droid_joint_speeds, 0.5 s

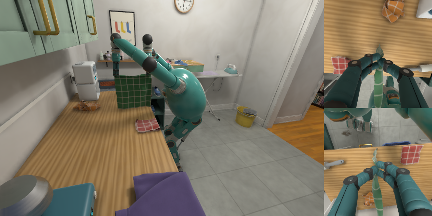R joints 159 10 -62 57 122 -106 -9, 303 211 1172, -2 8 -100, -21 97 8, 0, tips 0 -8 145, 12 4 146, -12 3 147. L joints 153 71 -92 74 -66 110 -40, 535 264 1172, 10 2 -99, 22 -98 0, 0, tips 0 9 145, 12 -2 147, -12 -4 146. Torso joints 375. Base. Camera 257 1335 1433, -5 -89 -44, -100 4 3

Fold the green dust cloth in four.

[-0.14, 0.27, -0.02, 0.45, 0.04, 0.09, 0.12, 1.00, 0.000, 0.000, 0.000, 0.000, 0.000, 0.000, 0.000, 0.000, 0.000, -0.06, -0.13, 0.02, 0.04, 0.02, -0.10, 0.15, 1.00, 0.000, 0.000, 0.000, 0.000, 0.000, 0.000, 0.000, 0.000, 0.000, 0.002, 0.000, 0.000, 0.000]
